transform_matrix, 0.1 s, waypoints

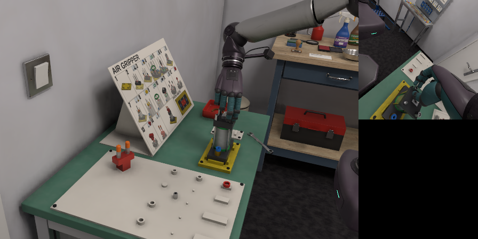R 472 -21 153, 1 0 -100, -20 98 0, 14, tips 15 32 124, 23 61 125, 6 61 125, -10 40 66, -21 39 60. Base. Camera 344 881 588, 27 -85 -46, -94 -33 6
matrix: -0.979 -0.203 0.008 0.472 -0.203 0.979 0.001 -0.021 -0.008 -0.001 -1.000 0.153; gripper: 0.014; thumb: 0.015 0.032 0.124; index: 0.023 0.061 0.125; middle: 0.006 0.061 0.125; ring: -0.010 0.040 0.066; little: -0.021 0.039 0.060
base: 0.000 0.000 0.000

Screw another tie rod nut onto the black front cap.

matrix: -0.968 -0.250 -0.003 0.472 -0.250 0.968 0.000 -0.021 0.003 0.001 -1.000 0.151; gripper: 0.006; thumb: 0.015 0.036 0.124; index: 0.023 0.058 0.125; middle: 0.006 0.056 0.125; ring: -0.010 0.040 0.065
base: 0.000 0.000 -0.001
